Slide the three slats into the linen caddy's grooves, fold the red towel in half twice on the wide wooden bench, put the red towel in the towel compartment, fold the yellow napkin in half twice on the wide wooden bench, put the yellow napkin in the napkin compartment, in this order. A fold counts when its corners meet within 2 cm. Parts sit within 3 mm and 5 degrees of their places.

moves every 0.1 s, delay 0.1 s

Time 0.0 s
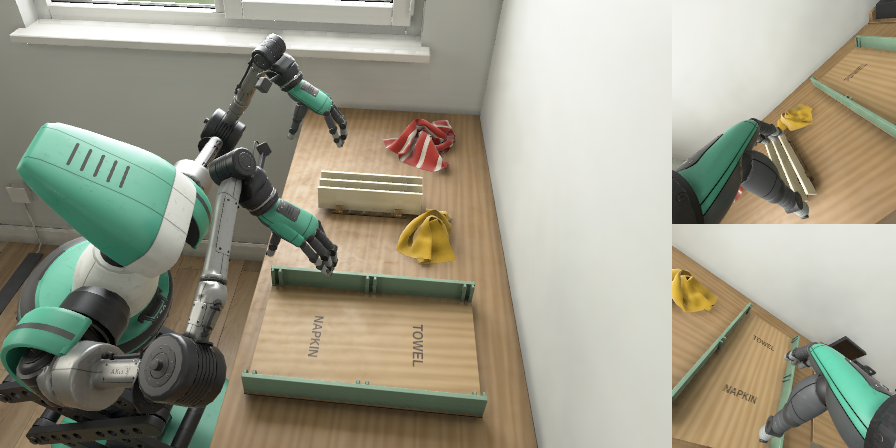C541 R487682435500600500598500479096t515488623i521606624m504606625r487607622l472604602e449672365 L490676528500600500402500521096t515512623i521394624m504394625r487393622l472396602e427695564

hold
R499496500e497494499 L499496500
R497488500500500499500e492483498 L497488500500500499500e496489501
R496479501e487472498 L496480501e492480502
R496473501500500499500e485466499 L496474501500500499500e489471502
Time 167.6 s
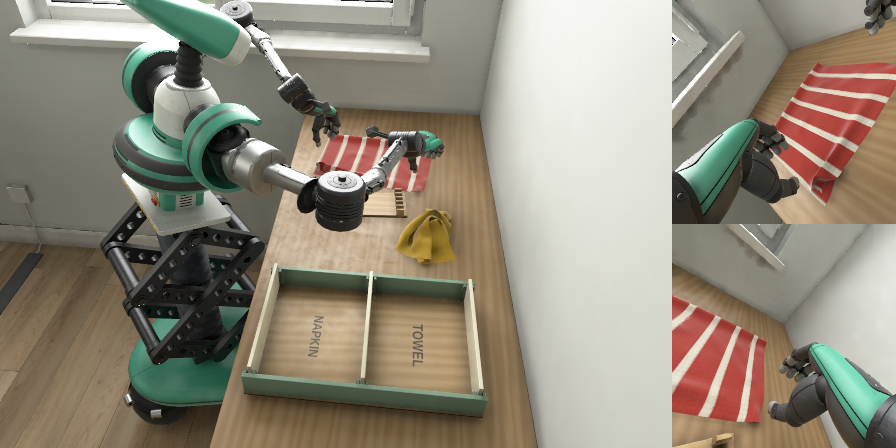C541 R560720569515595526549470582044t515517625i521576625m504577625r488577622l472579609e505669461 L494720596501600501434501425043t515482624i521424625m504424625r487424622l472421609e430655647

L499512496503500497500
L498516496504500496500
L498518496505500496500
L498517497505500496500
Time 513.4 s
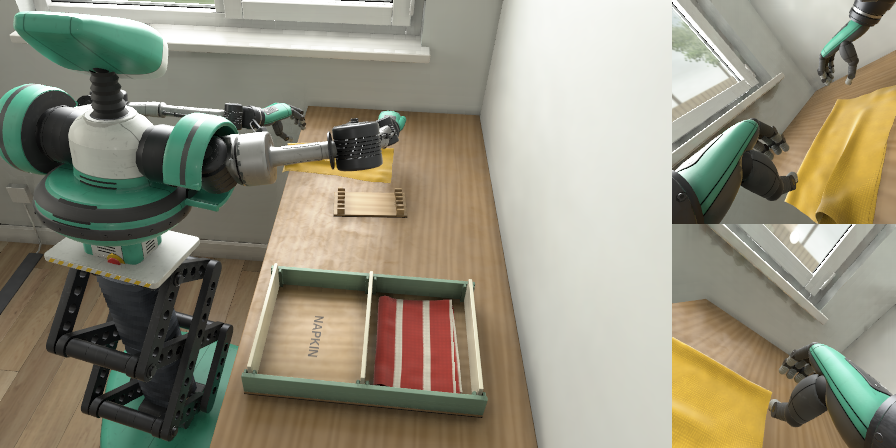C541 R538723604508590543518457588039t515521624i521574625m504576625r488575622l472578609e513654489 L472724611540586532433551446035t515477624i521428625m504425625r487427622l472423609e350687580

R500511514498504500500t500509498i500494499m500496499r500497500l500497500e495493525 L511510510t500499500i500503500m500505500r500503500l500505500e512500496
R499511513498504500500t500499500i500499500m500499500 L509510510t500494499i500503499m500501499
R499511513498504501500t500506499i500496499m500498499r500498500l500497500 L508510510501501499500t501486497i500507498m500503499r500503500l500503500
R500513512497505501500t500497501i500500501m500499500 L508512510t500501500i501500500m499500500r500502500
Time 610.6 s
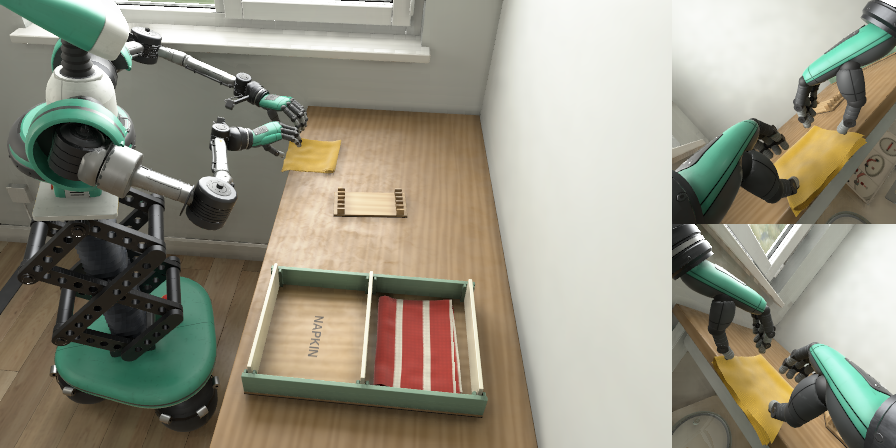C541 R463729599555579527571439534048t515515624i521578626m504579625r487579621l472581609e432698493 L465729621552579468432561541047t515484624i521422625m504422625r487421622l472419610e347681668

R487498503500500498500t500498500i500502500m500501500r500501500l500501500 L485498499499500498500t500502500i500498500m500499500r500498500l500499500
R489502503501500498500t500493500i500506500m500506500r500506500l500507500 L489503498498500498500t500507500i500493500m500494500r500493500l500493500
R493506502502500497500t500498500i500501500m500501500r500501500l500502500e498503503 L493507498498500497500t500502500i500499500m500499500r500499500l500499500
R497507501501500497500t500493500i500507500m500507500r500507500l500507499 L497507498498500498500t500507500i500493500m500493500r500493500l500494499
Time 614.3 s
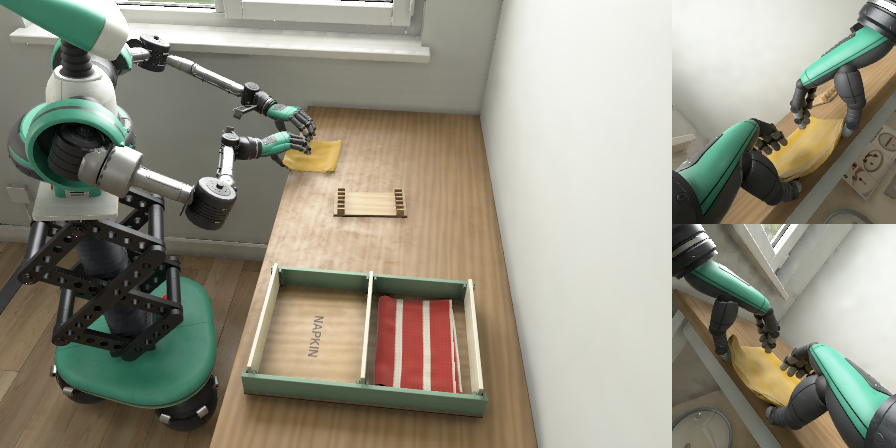C541 R470737599553581526573442535053t515511625i521579626m504580625r487582622l473583610e432698493 L473737621550581470431559542058t515490625i521417626m504417625r487416622l473416609e356685665

Rt500504500 Lt500501500m500505500
R500500500t500504500i500496500m500498500r500493500l500494500 Lt501486498i500507499m500503499r500506500l500505500
Rt500501500i500499500m500499500r500499500l500499500 Lt500498500i500501500m500501500r500501500l500501500
Rt500501500l500501500 Lt500494500i500504500m500503500r500503500l500503500
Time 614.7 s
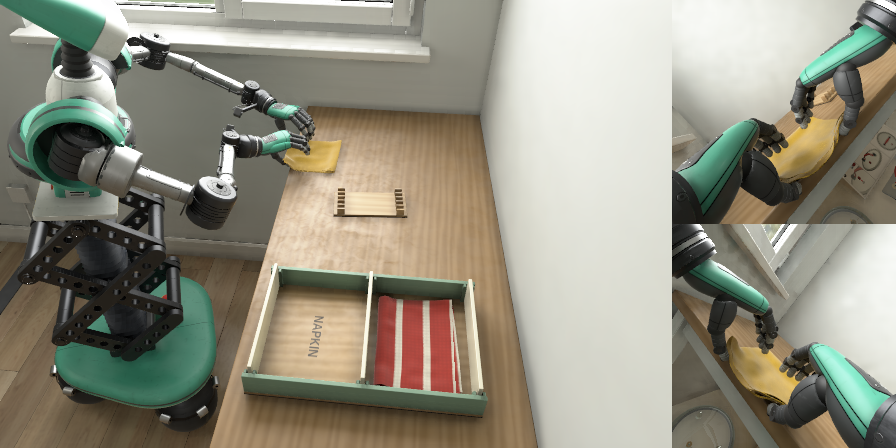C541 R471737599552581526573442535047t515515625i521577626m504578625r487577622l473579610e432698493 L473737621550581470431558542046t516484624i521423625m504422625r487422622l473421609e356685665

Lt500495500i500504500m500504500r500507500l500506500
Lt500501500i500499500m500499500r500499500l500499500
Lm500498500
Ri500499500r500496500l500496500 Lt500498500i500501500m500501500r500502500l500502500
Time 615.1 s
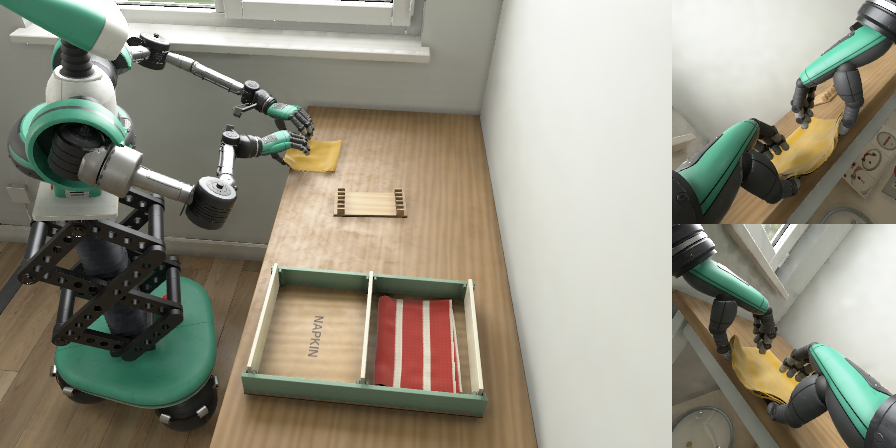C541 R471737599552581526573442535047t515515625i521578626m504578625r487578622l473581610e432698493 L473737621550581470431558542046t515484624i521424625m504422625r487423622l473421609e356685665

R499501499t500508499i500495499m500498499r500493500l500493500 L499500500t500491499i500506499m500504499r500507500l500507500
R498501498t500511499i500493499m500497500 L498500501501500501500t500489499i500508500
R497501498499500501500t500508499i500496499m500497500l500496500 L498500502t500493499i500504500m500502500l500504500
R498500498t500506499i500497500m500497500r500497500l500497500 L499500502t500494499i500502500m500502500r500503500l500503500
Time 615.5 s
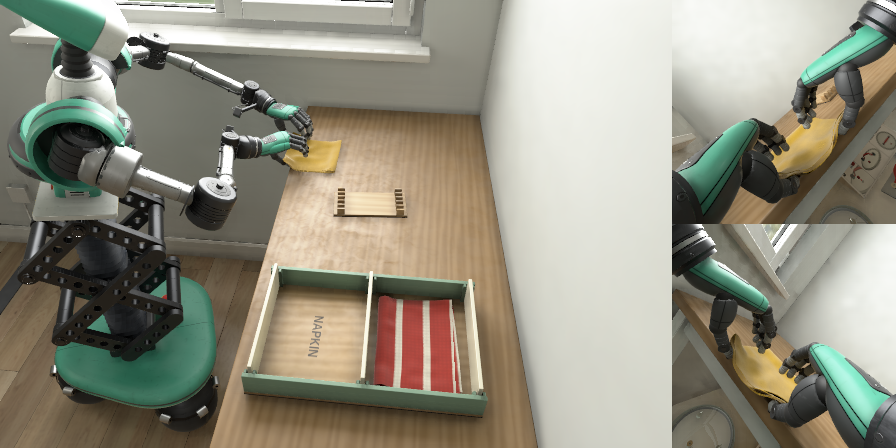C541 R470737599552582526573442535039t516520624i521572625m504576625r487572622l472575610e432698493 L472737622549582470430558543035t516478624i521430625m504426624r487430622l473428609e356684666

R499500498t499505499i500498500m500497500r500497500l500496500 L499502502t500496499i500503499m500503500r500503500l500503500
R498501498t500505500i500497500m500497500r500497500 L498502501t500495499i500504499m500504500r500503500l500503500
R497501499t499498501i500499500l500499500 L497501501t499500502i500503501m500503501r500504500l500504500
R498501499t499503501i500495500m500494500r500495500l500495500 L497501501500500501500t499495502i500507501m500507501r500506500l500505500
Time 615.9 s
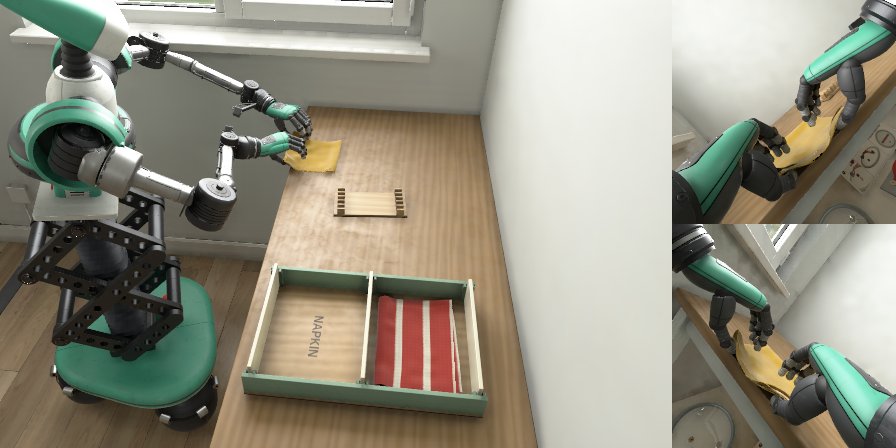C541 R469738598551582525574443536029t516526624i521569625m504572625r487569622l472571610e432699492 L471738623549582470430557543025t516472623i521434625m504430625r487434622l473432610e355684666

R498501499t499507500i500491500m500489500r500495500l500495500 L497501502t500499500i500499500m500502500r500502500l500502500
R498501499t500511500i500489500m500488500r500495500l500492500 L498501502t501485496i500507498m500506499r500503500l500503500
R498501499500500501500t500503500i500499500m500499500r500497500l500497500 L498501502t500498500i500503500m500502500r500503500l500503500
R497501499t501513496i500495498m500498498r500495500l500495500 L498501501t499499501i500502501m500504500r500506500l500506500
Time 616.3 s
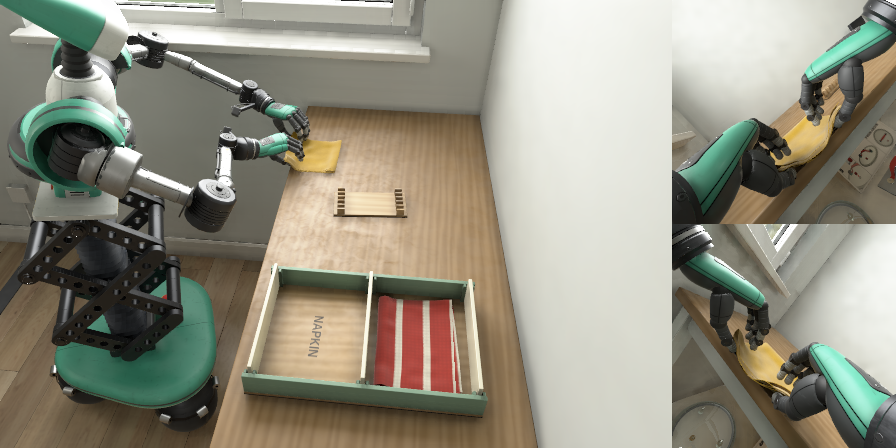C541 R468738597551582525574443536012t515533624i521560625m504561625r487563622l472564610e431699492 L470739623549582470430557543011t516464622i521439624m504436625r487438622l473436610e354684666

R497500499t500502500i500497500m500496500l500495500 L498501501t499502502i500502501m500504500r500506500l500506500
R498500499t500502501i500497501m500496501r500495500l500494500 L499501501t500498500i500504500m500505500r500506500l500506500
Ri500499501m500497501r500495500l500494500 Lt500496500i500505500m500504500r500506500l500506500
Rt500502501i500496500m500495500r500495500l500494500 Lt500496500i500505500m500504500r500506500l500506500
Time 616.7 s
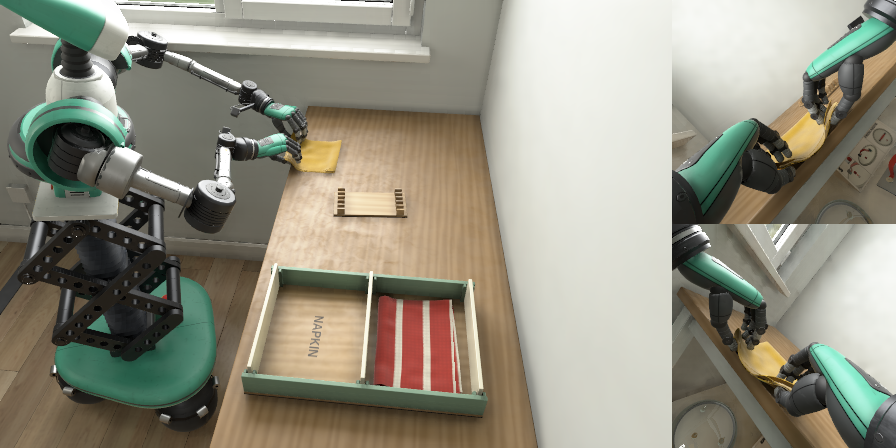C541 R467739597551582525574443536007t515536624i521558625m504559626r487558622l472558610e431699491 L470739624549582470430557543010t515466624i521442625m504440625r487445622l473442610e354684666

Rt500505500i500495500m500494500r500495500l501494499 Lt500496500i500505500m500505500r500506500l500506500
Rt500506500r500494500l501493499 Lt500496500i500506500r500506500l500506499
Rt500506500i500495500m500494500r500494500 Lt500495500i500506500m500505500
Rt500508499i500493499m500493499r500494500l500497500 Lt500494500i500507499m500505500
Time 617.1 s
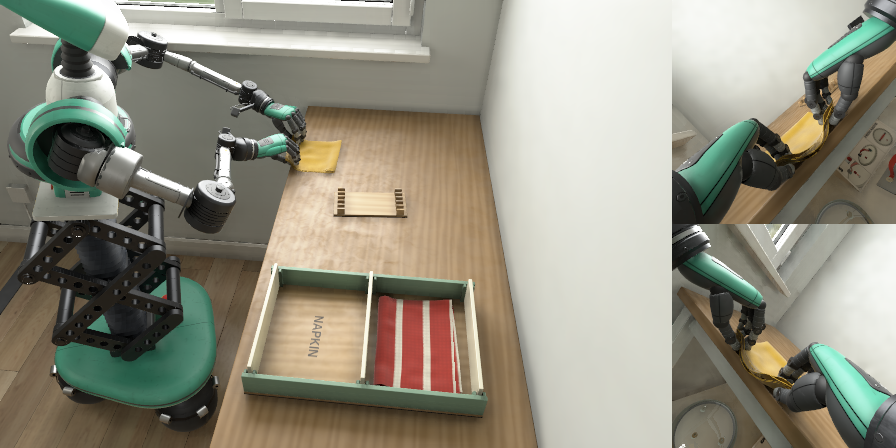C541 R467739597551582525574443536002t515538625i521556626m504555626r487552622l473551609e431699491 L470739624549582470430557543003t515463625i521446626m504445625r487452622l472450609e354684666

Rt500506499i500492499m500493499 Lt500492500i500507498m500505500
Rt500508497m500496498 Lt500496499i499505499m500506500
Rt502526490i498486494m501492495 Lm500507499
Rt504542480i497479490m502488493 Lt501479493i498512496m500506497
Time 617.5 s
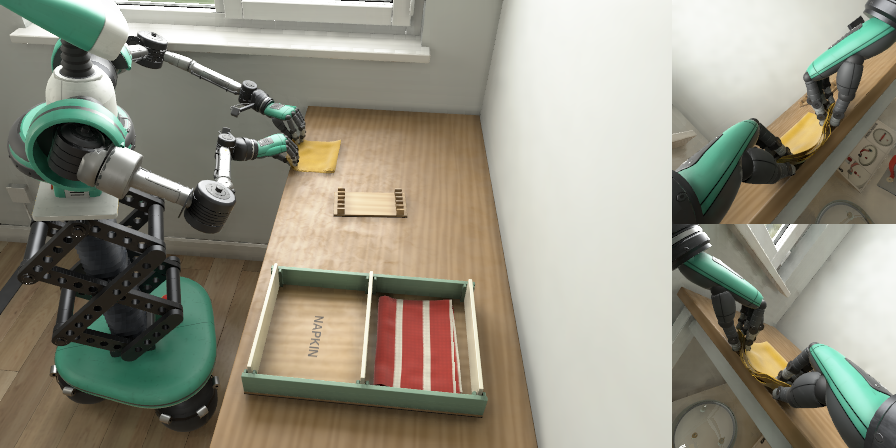C541 R467739597551582525574443536001t515536626i522552626m503552627r487547622l472549609e431699491 L470739624549582470430557543001t515464626i522447626m504448627r487453622l472451609e354684666

Rt506550473i497475487m502485492 Lt503464485i498519492m501508494
Lt506454476i497524488m501511492
Lt506454475i497525488
Lt506453473i497526486m501514492
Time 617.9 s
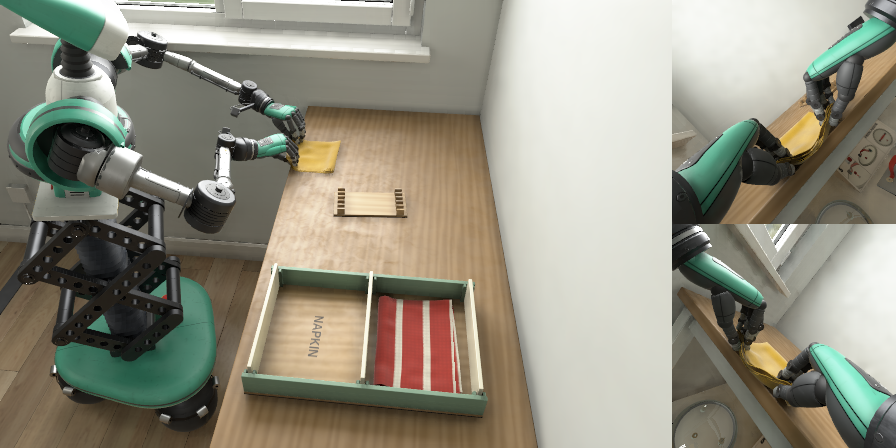C541 R467739597551582525574443536000t515539626i522554627m503553627r487548622l472549609e431699491 L470739624549582470430557543000t515462626i521448626m503447626r487453622l472451609e354684666

R500500500 L500500500i497526487
hold
hold
R500499500
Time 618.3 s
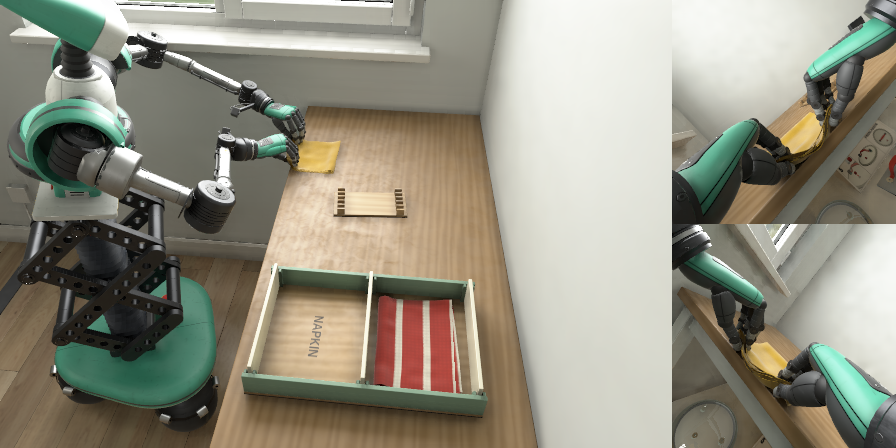C541 R467739597551582525574443536000t516539626i521554627m503553627r487548622l472549609e431699491 L470739624549582470430557542000t516462626i521447626m507447626r487453622l472451609e354684666

hold
hold
hold
R500499500 L500500500
